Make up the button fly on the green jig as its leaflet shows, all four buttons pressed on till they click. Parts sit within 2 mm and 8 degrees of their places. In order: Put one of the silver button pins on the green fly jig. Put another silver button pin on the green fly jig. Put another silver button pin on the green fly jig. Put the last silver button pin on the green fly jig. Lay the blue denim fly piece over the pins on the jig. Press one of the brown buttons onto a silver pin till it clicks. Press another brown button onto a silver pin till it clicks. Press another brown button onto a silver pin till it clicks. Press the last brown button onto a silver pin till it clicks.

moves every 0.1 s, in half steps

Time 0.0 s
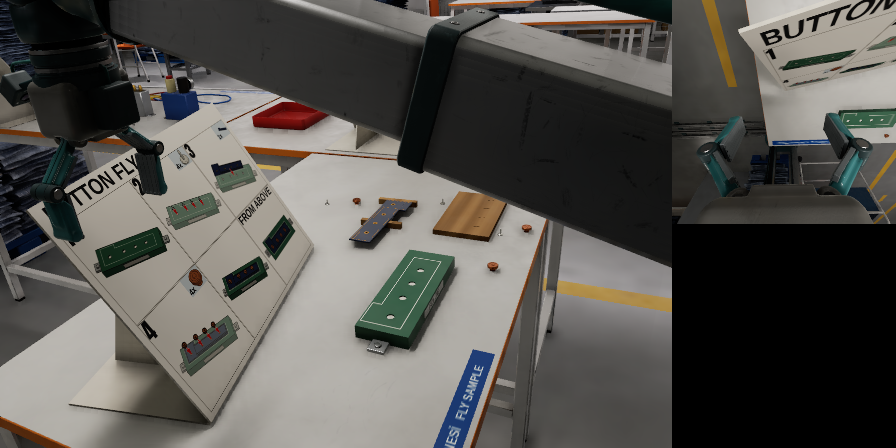C526 R445554373500600501544499590096e466504361

hold
B500497499
B500490495
B500480490
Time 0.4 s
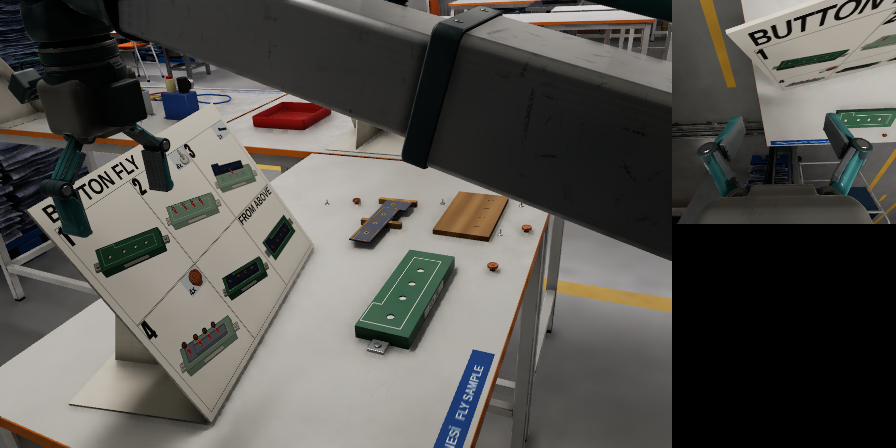C526 R447554376501600501545498589096e467504363

B500469485
B501459480
B501451476
B502444473
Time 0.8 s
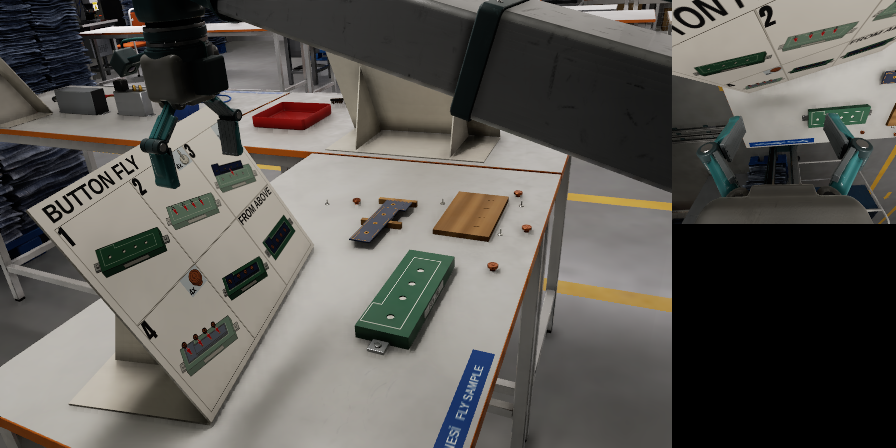C526 R463554405501600501551499586096e480504388

B504438471
B506434469
B507433467
B508432467
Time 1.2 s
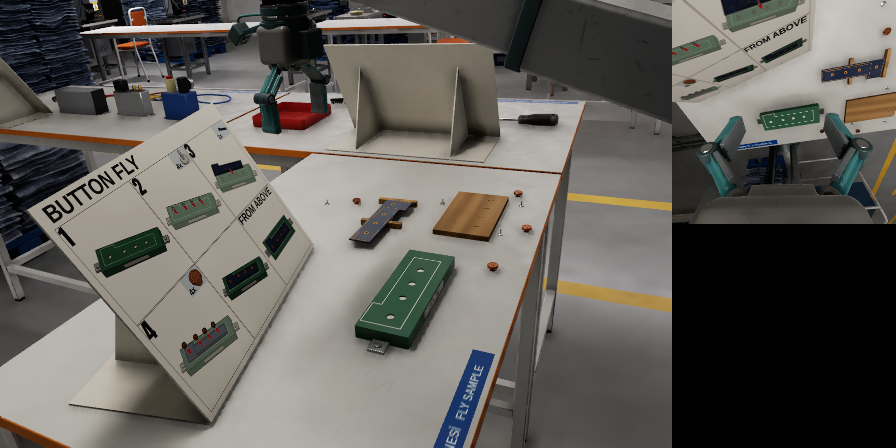C526 R488554449501600501559499581096e503504429

B510433468
B512436469
B513441470
B512447473
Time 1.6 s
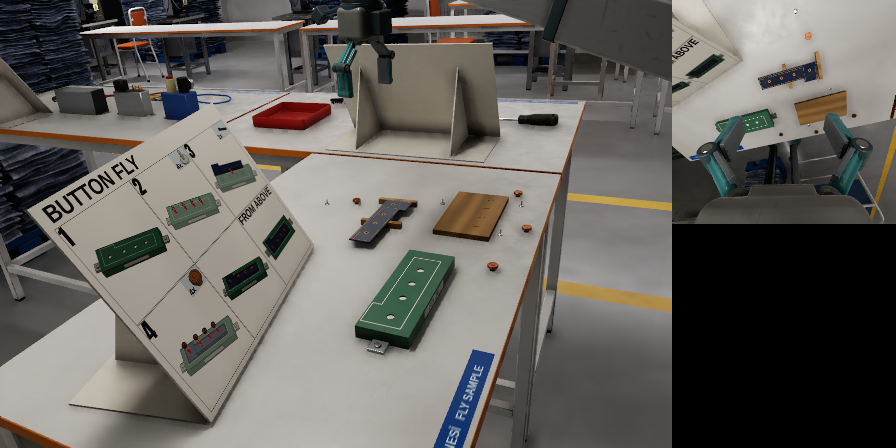C526 R513554490501600501566499575096e528504469

B511454477
B510462481
B509471485
B506481490
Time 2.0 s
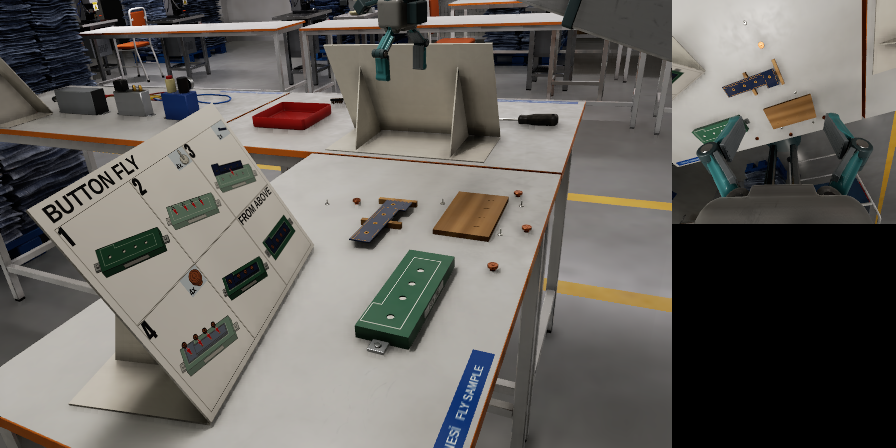C526 R529554512501600501570499572096e544504493

B503491496
hold
hold
hold
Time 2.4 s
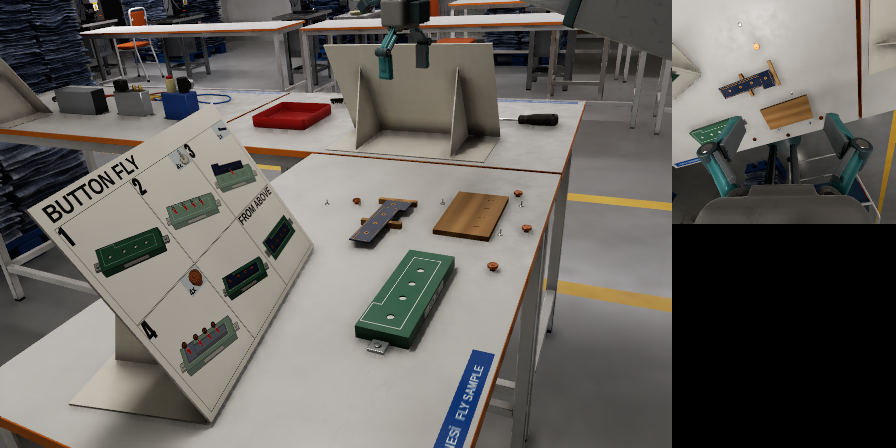C526 R530554513501600501570499572096e546504496

hold
hold
hold
hold
R504518498500500500460
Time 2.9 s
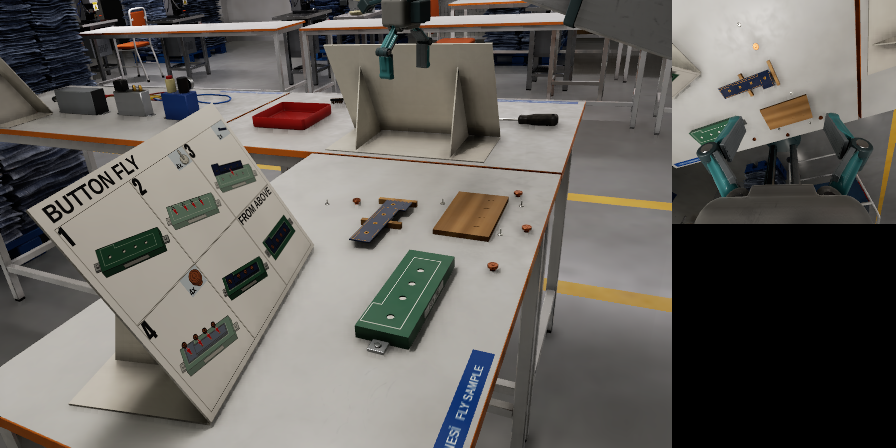C526 R530554514501600501570499572096e546504496

R510540497500498500460
R518578494500498500460
R525608491
R531628489500498500460
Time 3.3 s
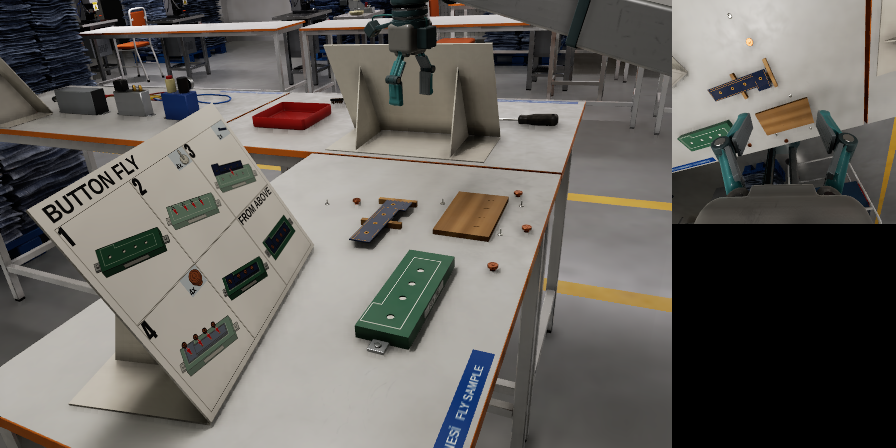C526 R533567513501600501569499572074e548514495

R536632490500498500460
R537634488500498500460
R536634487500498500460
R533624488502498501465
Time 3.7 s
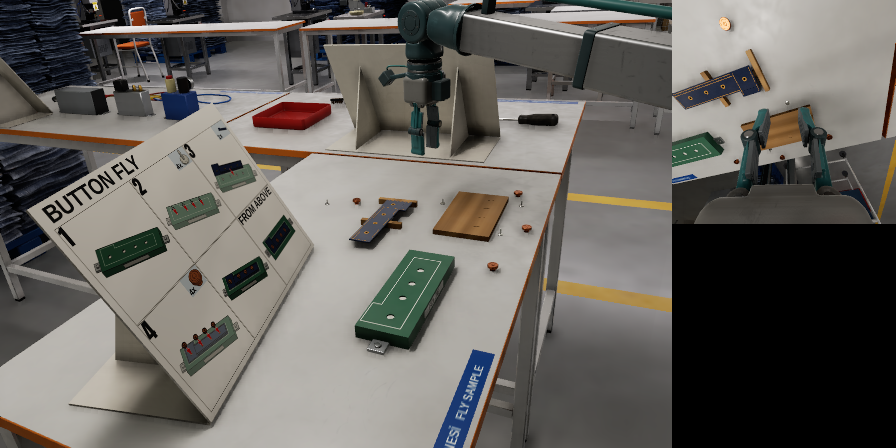C526 R539591511501600501568499573030e554535493

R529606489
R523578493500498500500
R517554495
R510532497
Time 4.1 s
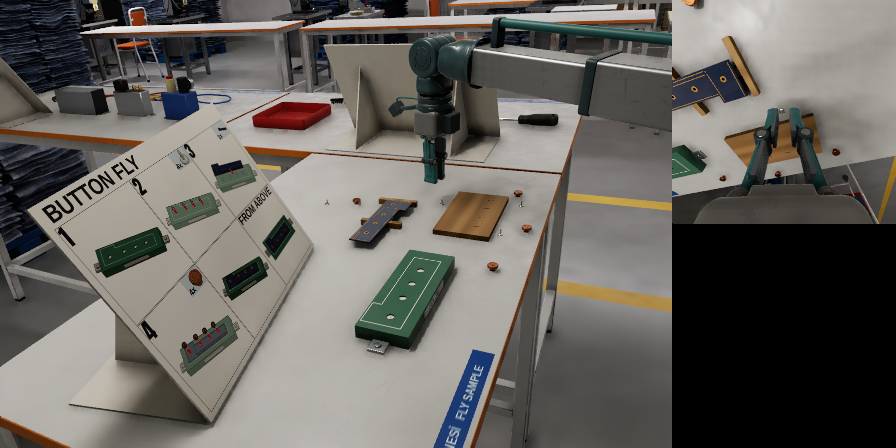C526 R543604510501600501567499574014e559548491

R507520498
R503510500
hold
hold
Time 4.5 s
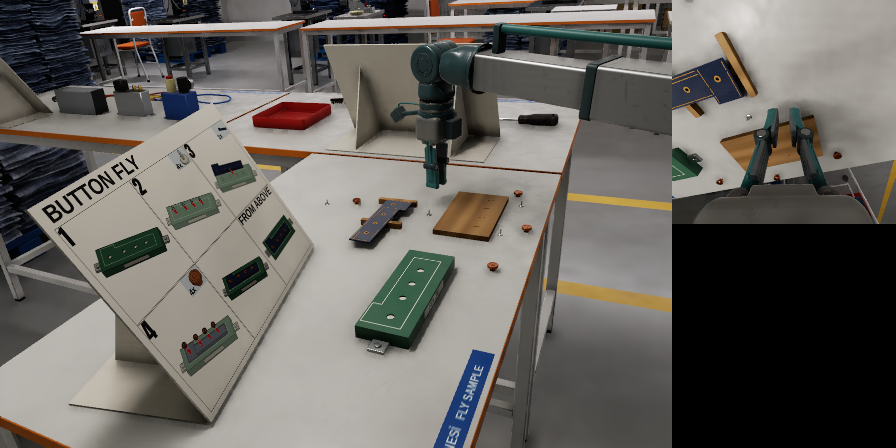C526 R543606509501600501567499574014e559551491

hold
R500500500
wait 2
R498498493
R493494487500502500500
R485488473500514500500
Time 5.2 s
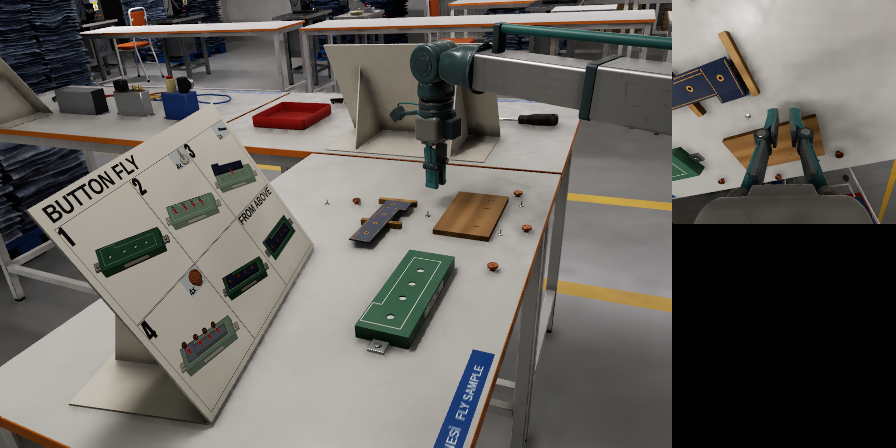C526 R543605508501600501568499573014e559550490

R479486465500528500500
R473490456500538500500
R473496453500542500500
R475506455500544500500
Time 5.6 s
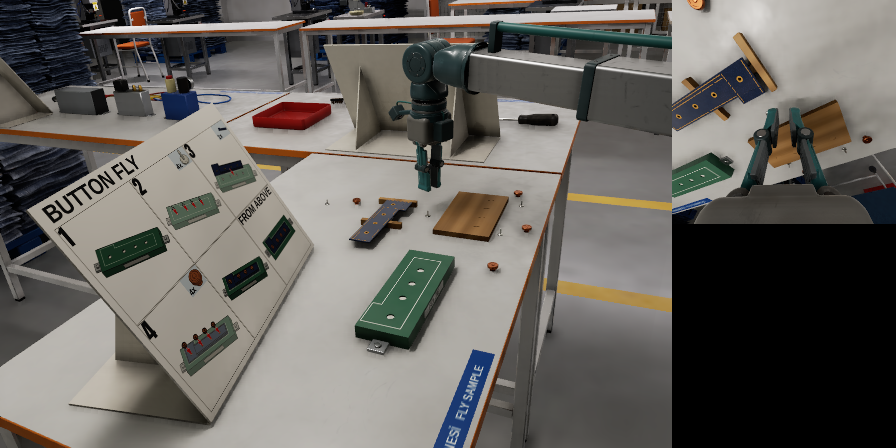C526 R538604501501600501582499557014e556549484

R481512462500544500500
R487514474500544500500
R490514484500540500500
R495510491500528500500
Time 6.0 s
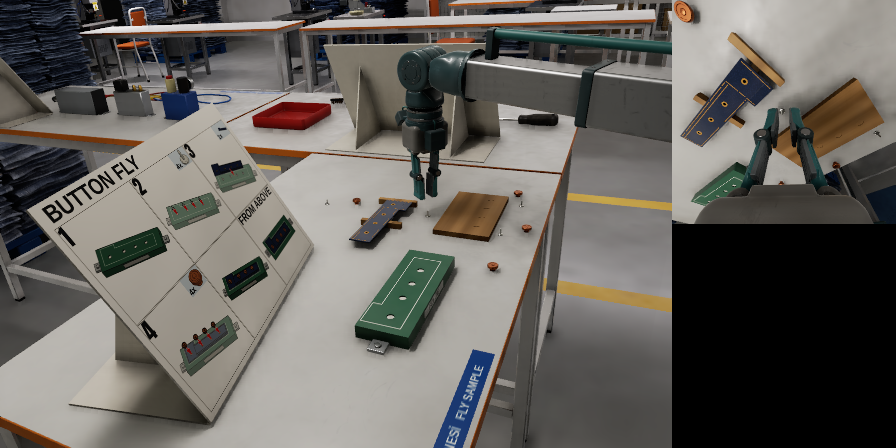C526 R536606496501600501594498535014e553551479

R498508496
R500504497500506500500
hold
hold
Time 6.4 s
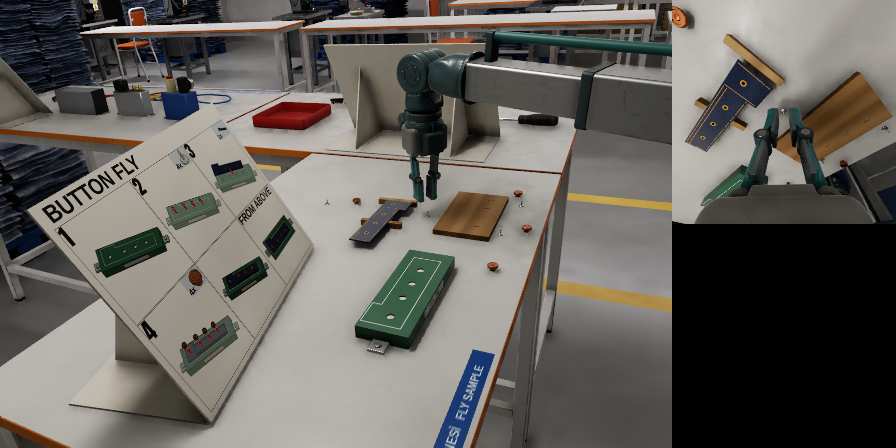C526 R536607496501600501595498531014e553552478

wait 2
R501508498
R501516496
R502526494
R502530494
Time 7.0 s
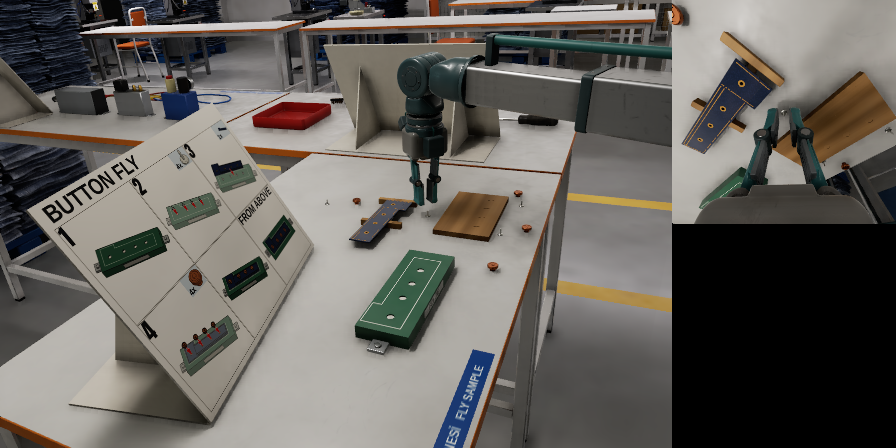C526 R536609495501600501595498531014e553554478

R502528497
R501522498
R501514498
R500508500
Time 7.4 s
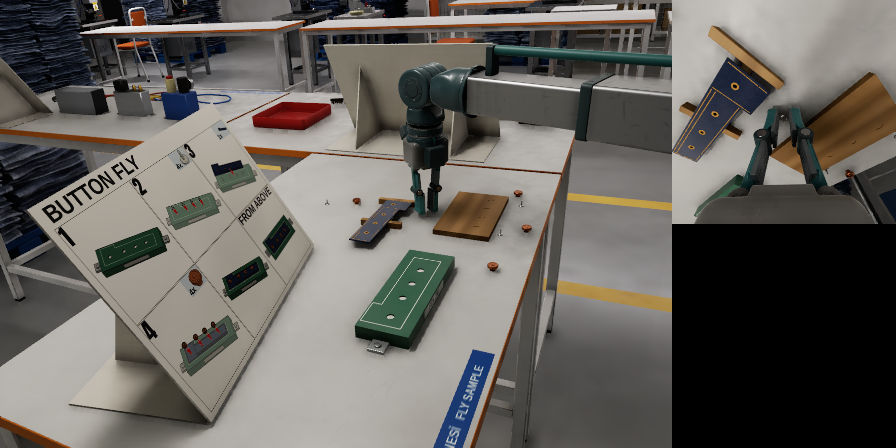C526 R536613495501600501595498531014e554557477

R500504500
R500502500500500500486
hold
hold
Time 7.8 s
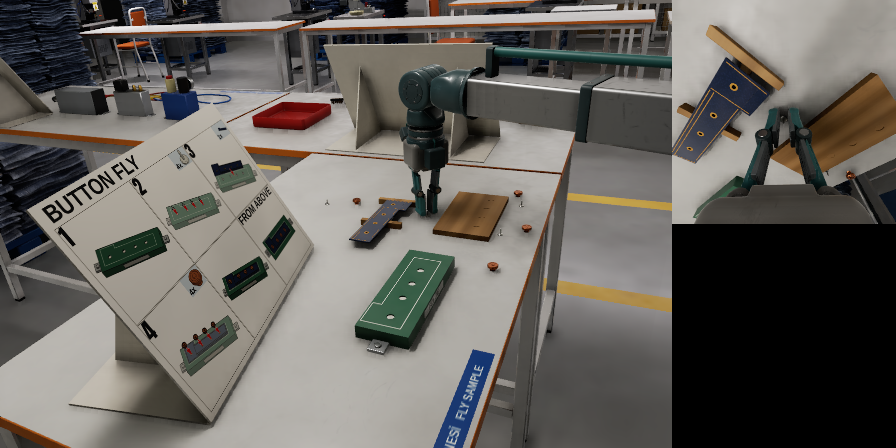C526 R536614495501600501595498531006e554558477

hold
hold
hold
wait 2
R500488500
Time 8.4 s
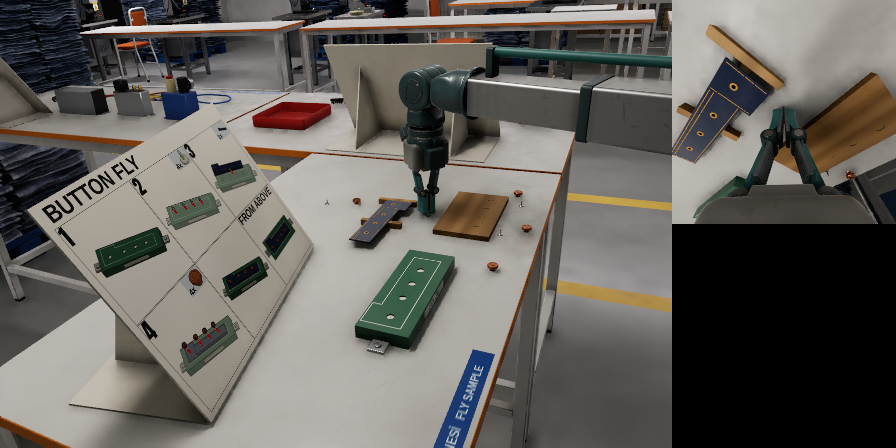C526 R536614495501600501595498531001e554558477

R498474499
R496454489
R492440471502500501500
R481448434
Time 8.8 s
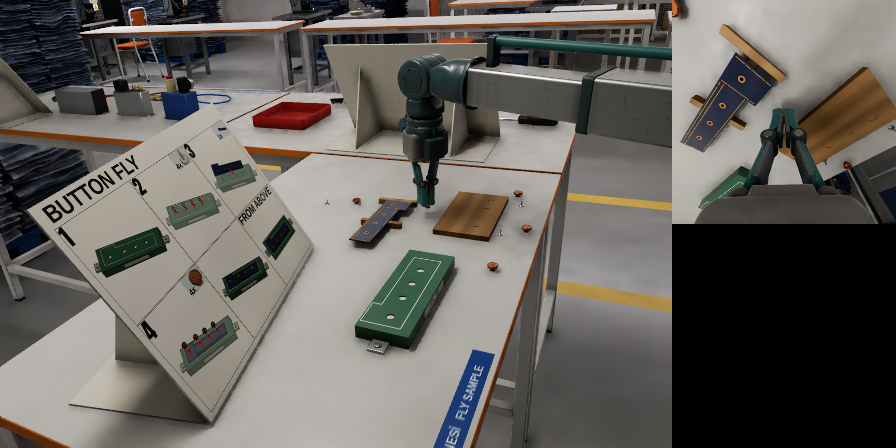C526 R536607493501600501595499531001e553552476

R470468400504500501500
R464488375506500502500
R464498365508500503500
R465500363508500503500
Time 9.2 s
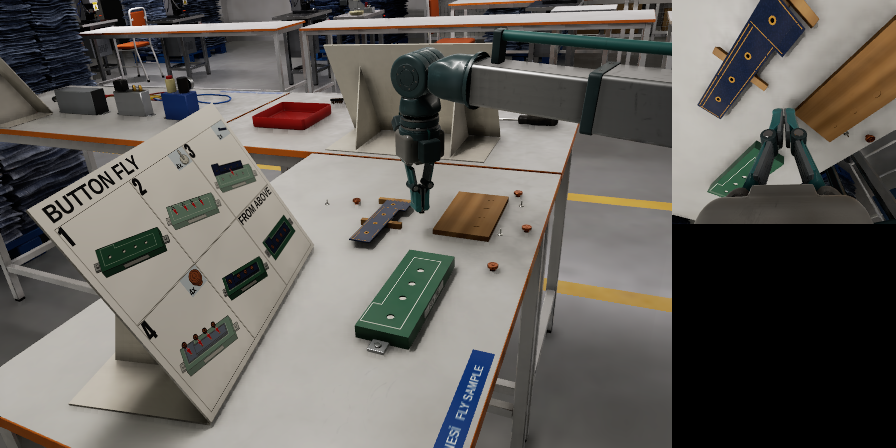C526 R530603474500600504595499531001e550549457

R464500365506500502500
R463504366506500502500
R461506365506500502500
R461506365506500502500
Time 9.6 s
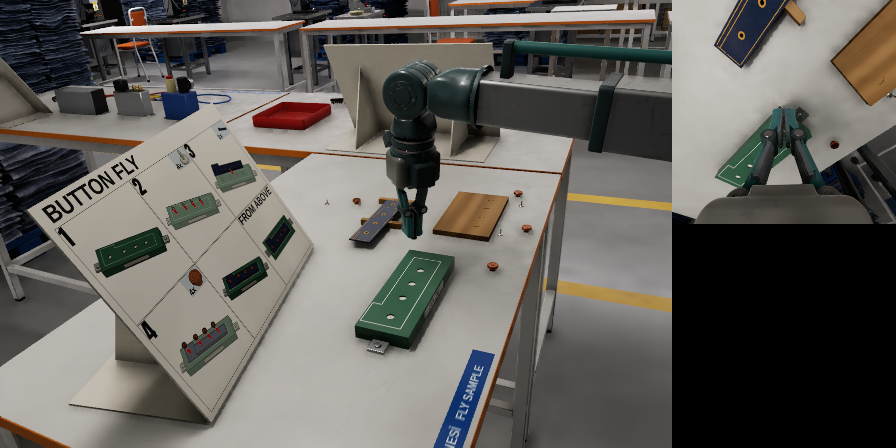C526 R524604451499600509595498530001e547549434

R461502362506498502500
R462500361506498502500
R462500363506500502500
R467500374505500504500
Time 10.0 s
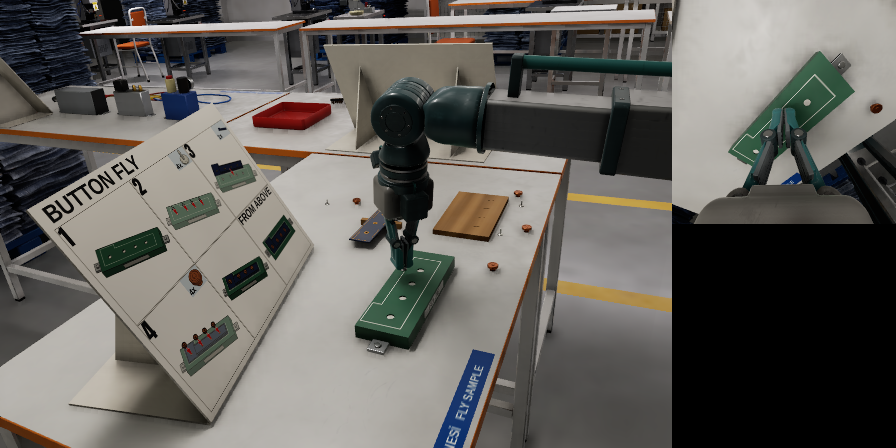C526 R518604427498599513595498531001e542550411

R472502394505500504500
R478502421505500504500
R482500445506500502500
R488500467
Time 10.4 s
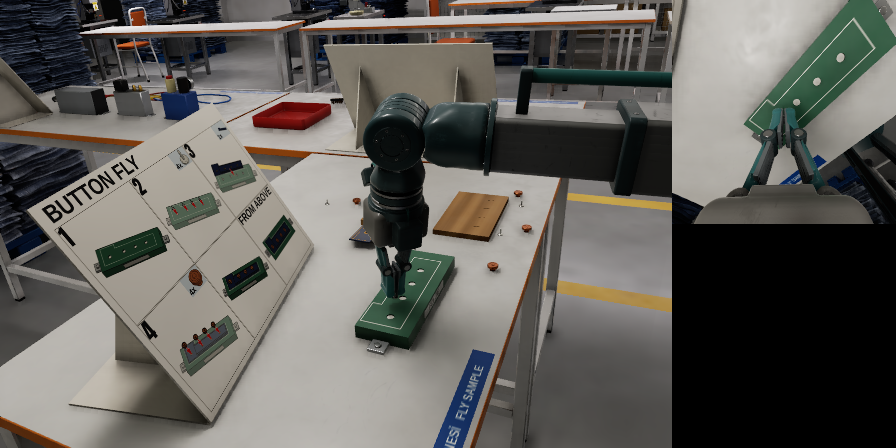C526 R513604412496599516595499531001e540550396

R492500481
R496500492
R498500496
hold
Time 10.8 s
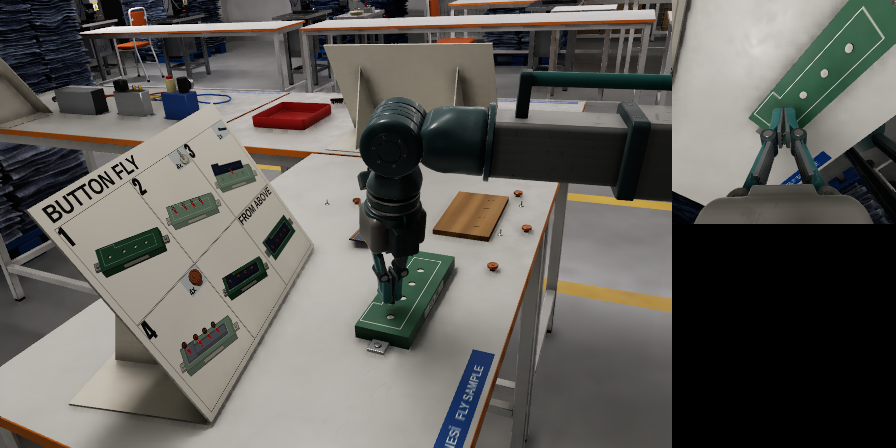C526 R512604409496598517595499531001e539550394

hold
hold
R497514498
R494524498
R494528495
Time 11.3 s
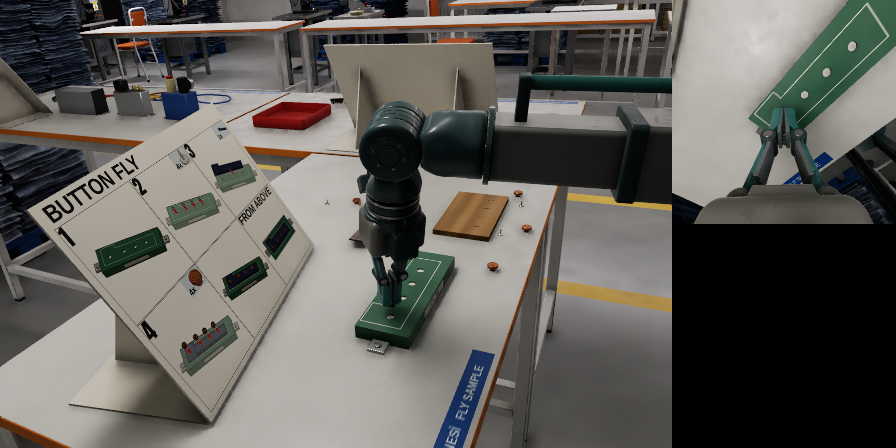C526 R512606409496598517595499531001e539552393

R498520496
R502512494
R502508494
hold
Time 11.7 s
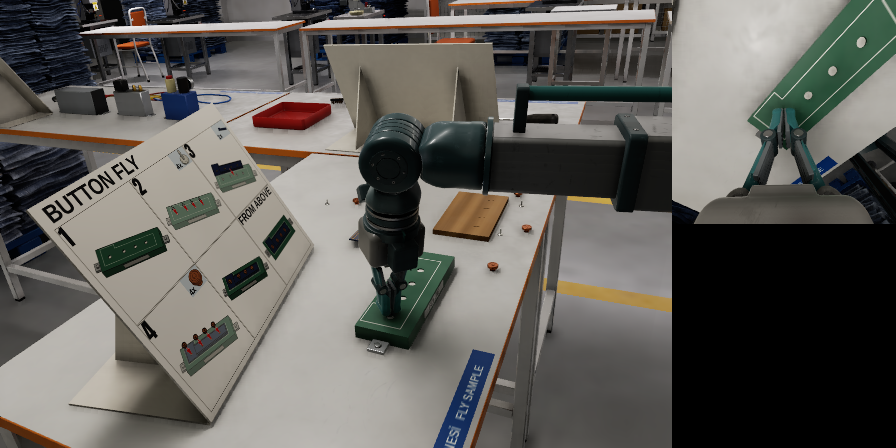C526 R512608408496598517595499531001e539554393

R501506496
hold
hold
R498504499
hold
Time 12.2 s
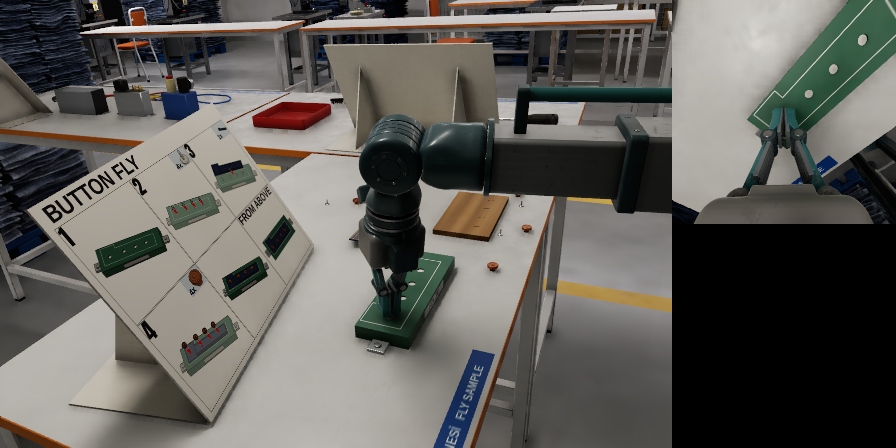C526 R512609408496598517595499531001e539554392

R497504498
hold
hold
hold
R499502502499500502514
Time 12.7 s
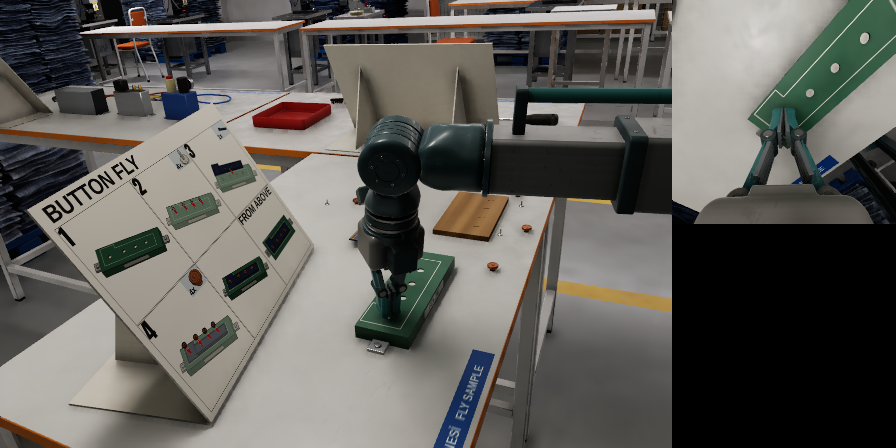C526 R512609407496598517595498531001e538554392

R499502502500500503506
hold
hold
R500496500
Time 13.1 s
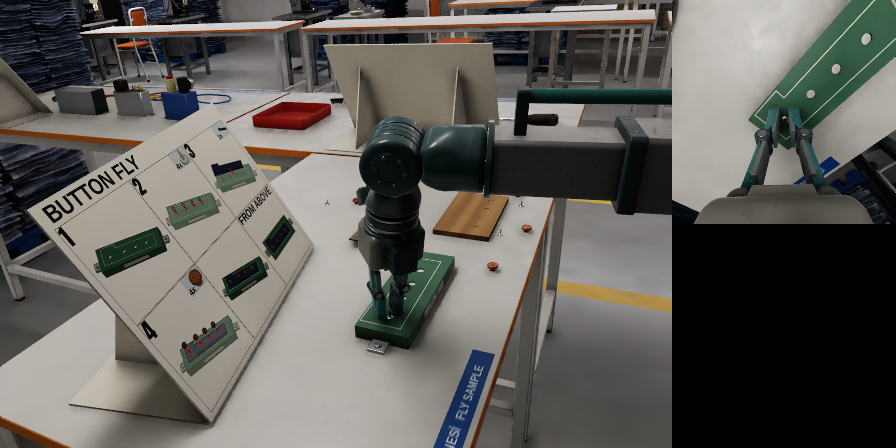C526 R511609407495598517595500531012e539555392

R499488502
R498476506
R495460522498500499500
R491452544497500498505
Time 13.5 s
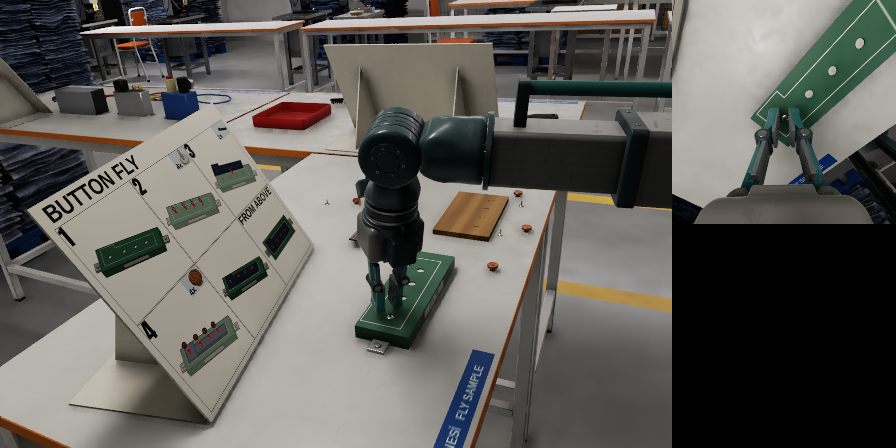C526 R511606408495598517595499531012e538552393

R483460580495500496500
R475478610494500498500
R472494633494502498497
R471500643
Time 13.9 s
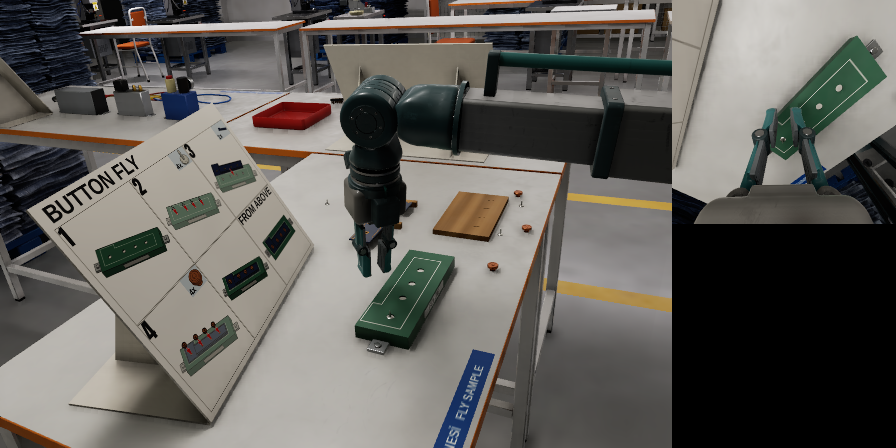C526 R507601425496599514595499531017e533547409

R472500646496500499500
R470498642496500499500
R468498641496500499500
R468500638497500498500
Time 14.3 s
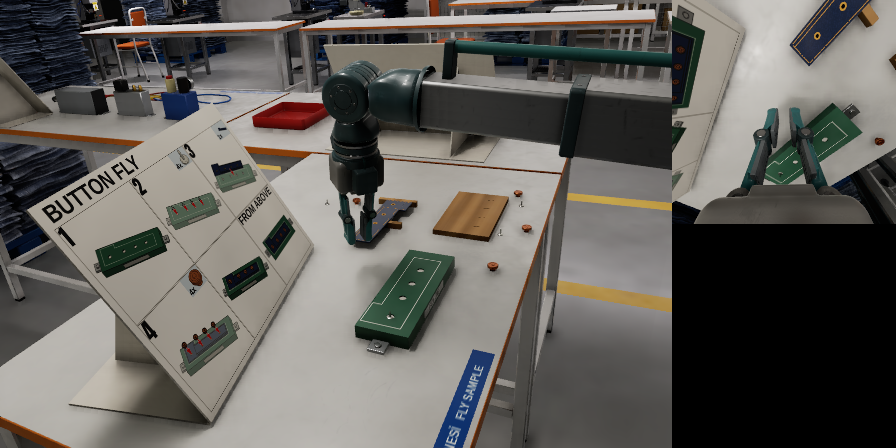C526 R502600449497599511595499530014e526546433

R468502638497500498500
R466504636496500499500
R468502638496500499500
R472502639496502499500
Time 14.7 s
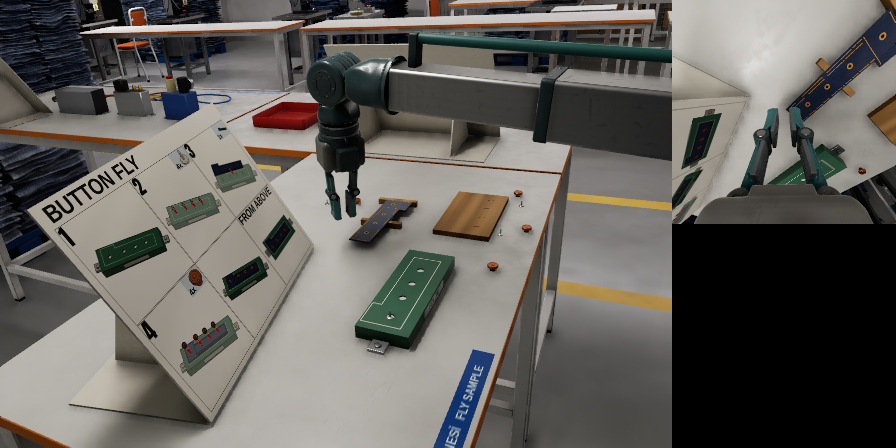C526 R496601473498600508595499530014e519546456

R474502640496502499500
R471502640496500499500
R471502640496500499500
R469504636496500499500
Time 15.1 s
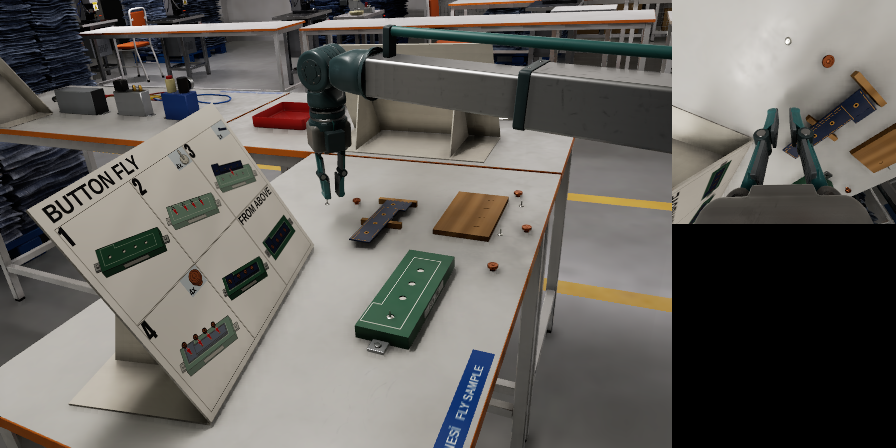C526 R491601497499600505595499530014e512546480

R473512621496500499500
R476522601497500498500
R484526572497500498500
R490526548496500499500
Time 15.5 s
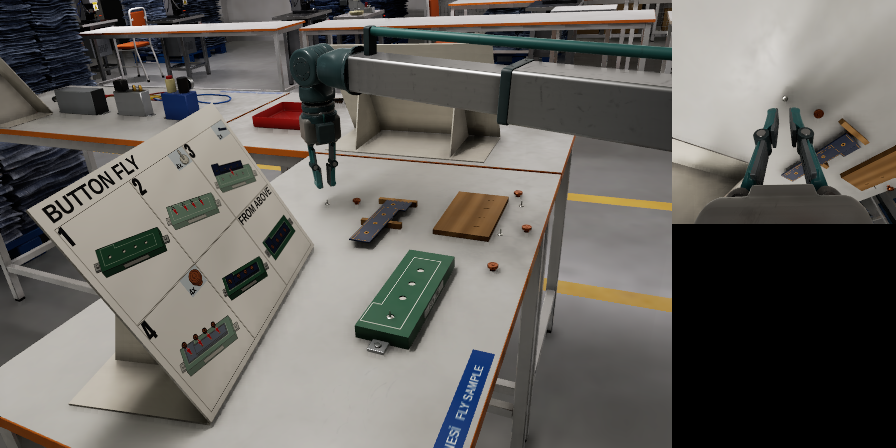C526 R487604515501600502595499530014e506549499

R493520528
R496516515
hold
hold
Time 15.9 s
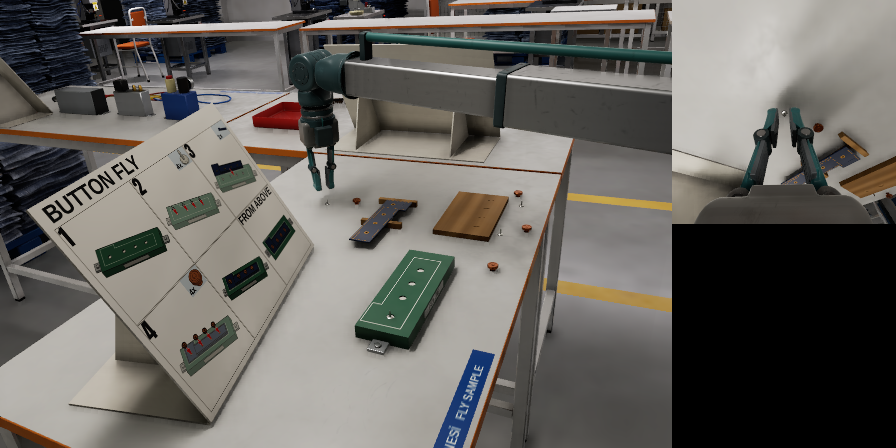C526 R486607519501600501595499530014e505552503

hold
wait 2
R502512494
R503524490
R503532487
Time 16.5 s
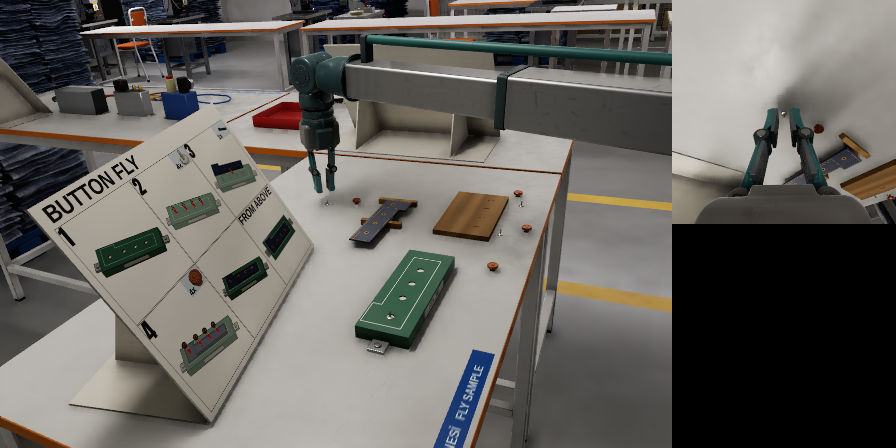C526 R487609518501600501595499530014e506553502

R500530490
R499522494
R501514498
R501508498
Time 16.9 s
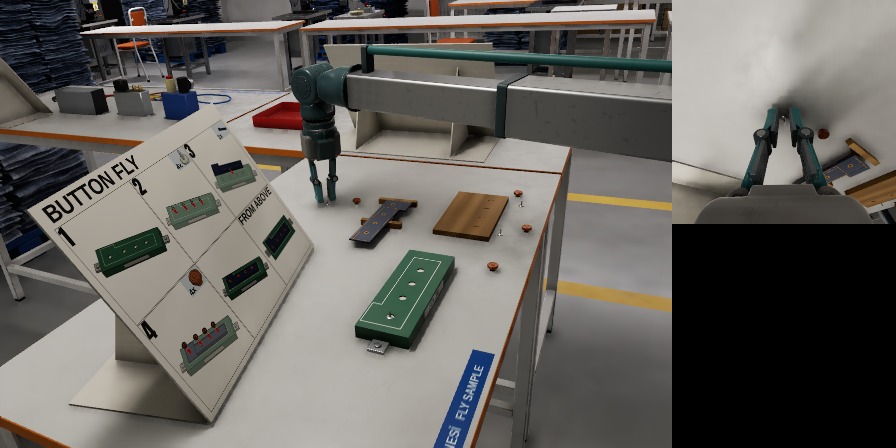C526 R487613517500600501595499530014e506557501

hold
R500502500498500499486
hold
hold
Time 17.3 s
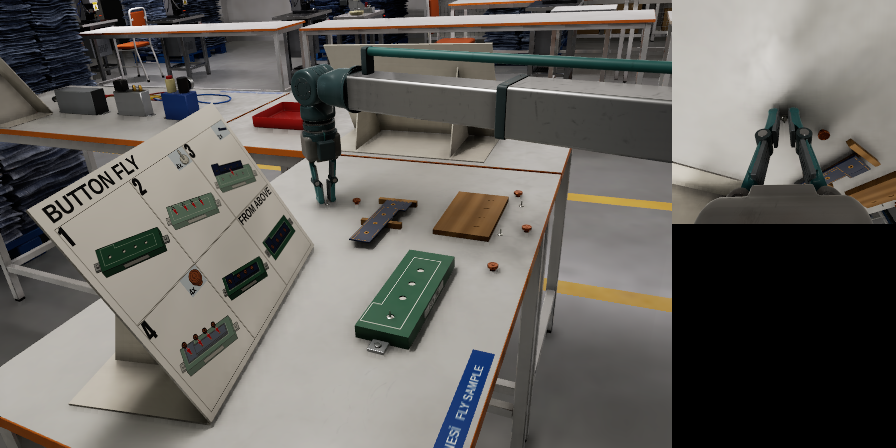C526 R487614517501600500595499530007e506557501

hold
hold
hold
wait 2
R500488500
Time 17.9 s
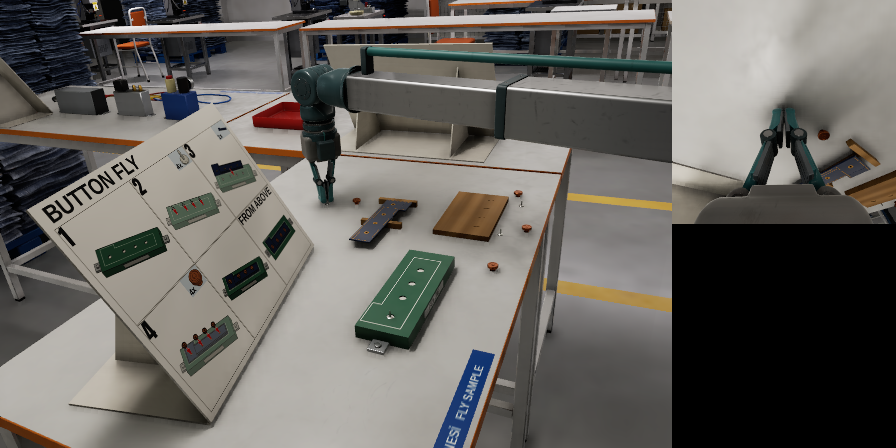C526 R487614517501600500595499530001e506558501

R501474498
R503452490
R508440473
R519446436503500500500
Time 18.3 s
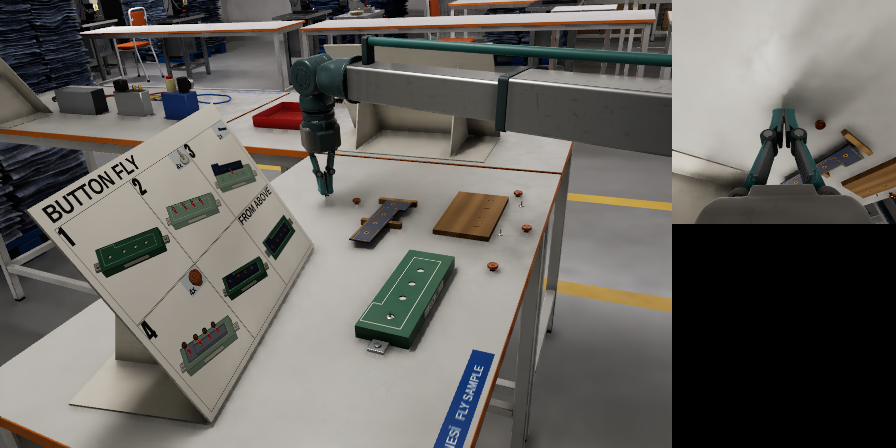C526 R487607516501600500595499530001e506552500

R531464399504500501500
R538484374506500502500
R540492366506500502500
R541500364506502502500
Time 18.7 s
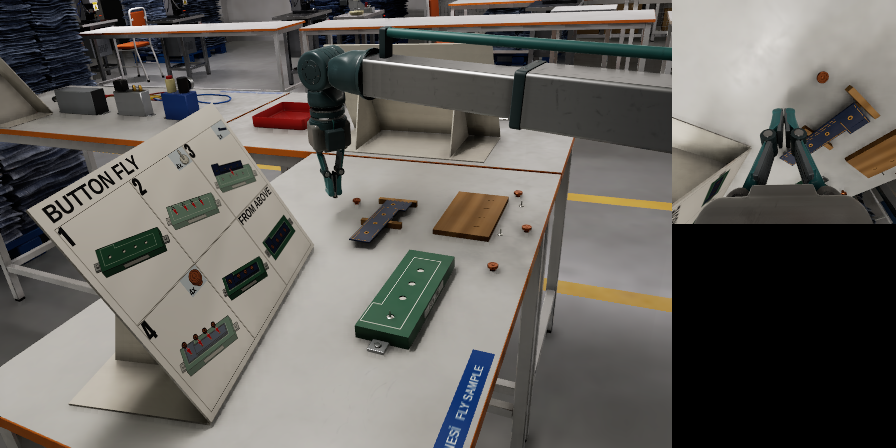C526 R493603497500600503595499530001e513548480

R542502365507500501500
R542502365506500502500
R541500364506500502500
R539500363506500502500
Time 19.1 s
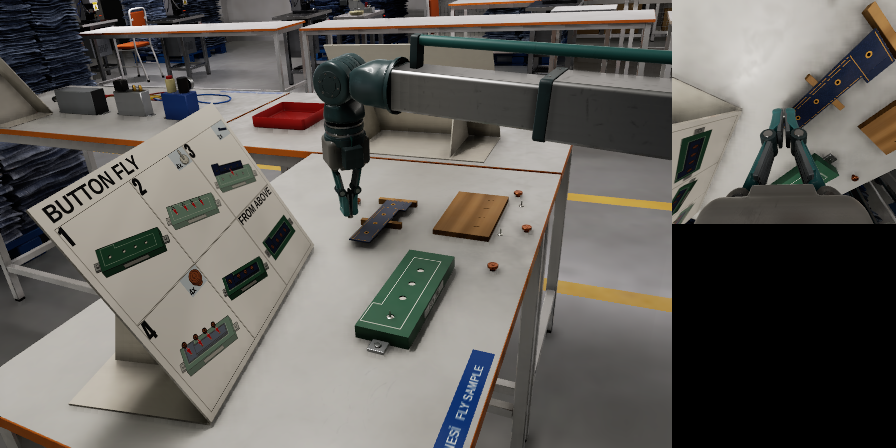C526 R500603473499600507596499530001e522548456

R539502360
R543506361504500501500
R545506362504500501500
R545506362506500502500
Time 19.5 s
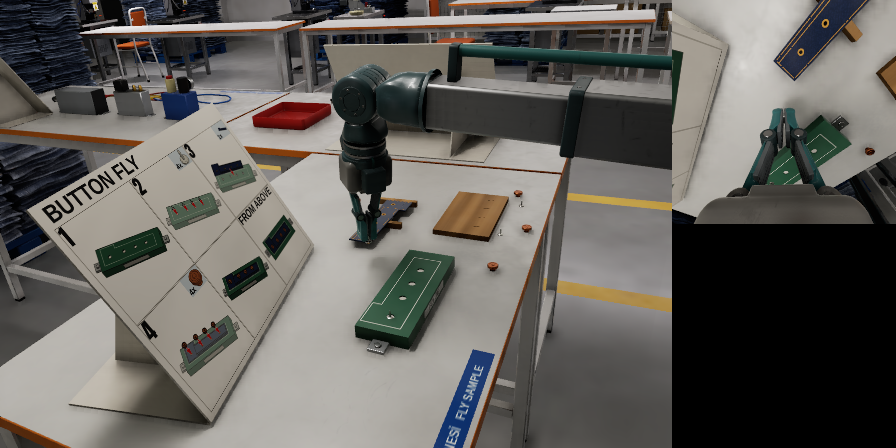C526 R507603450498599511596499530001e531549433

R542504365506500502500
R538502377506500502500
R533500396504500501500
R525500423504500501500
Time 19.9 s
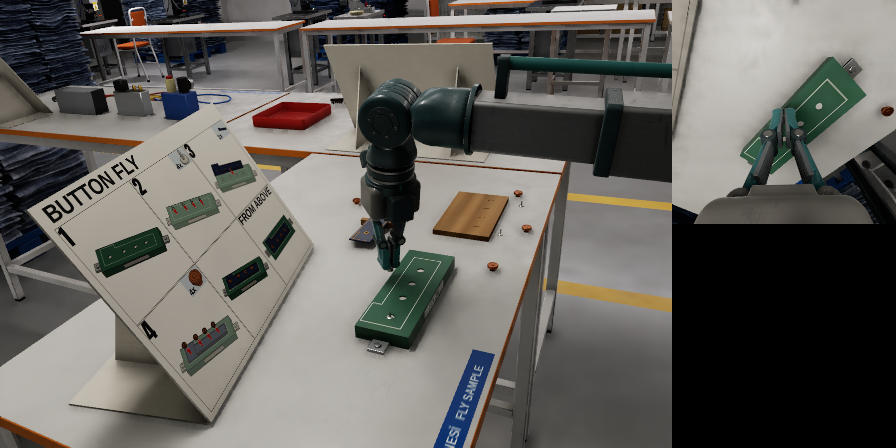C526 R514604428496599515596499529001e540550411

R516500447504500501500
R509500466
R505500478
hold
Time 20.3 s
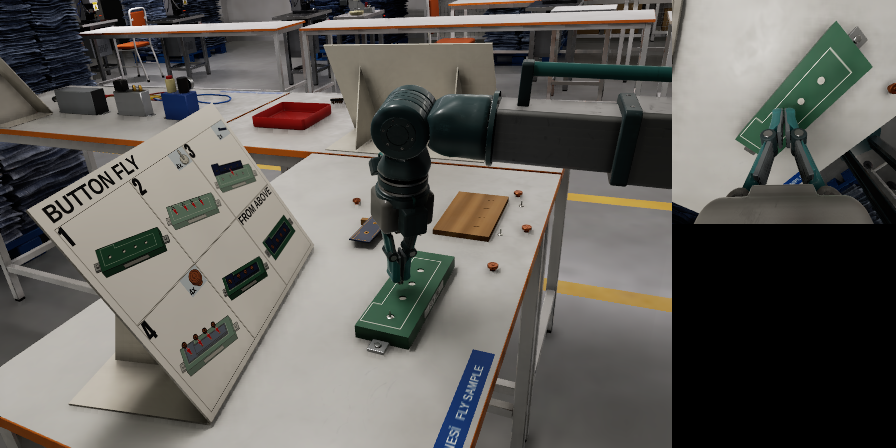C526 R517604421496599517596499529001e543550403

R502500494
R501500498
hold
hold
R500514497
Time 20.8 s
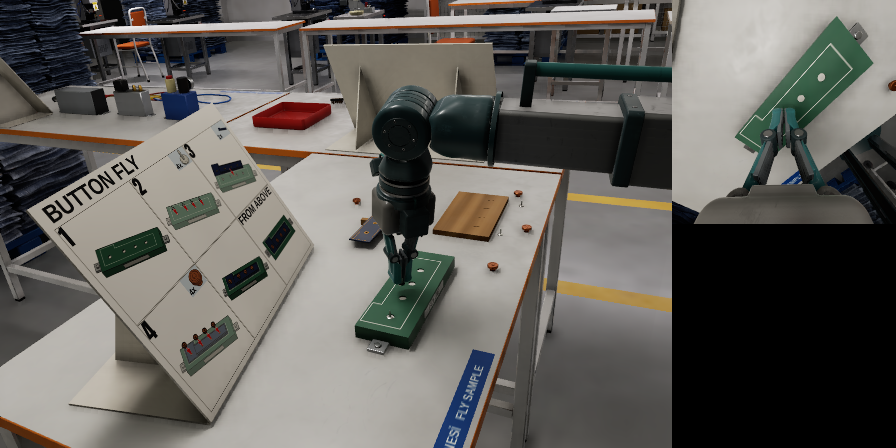C526 R517604420496599517596499529001e543550403

R501526493
R501530493502500501500
R502522494
R502512494
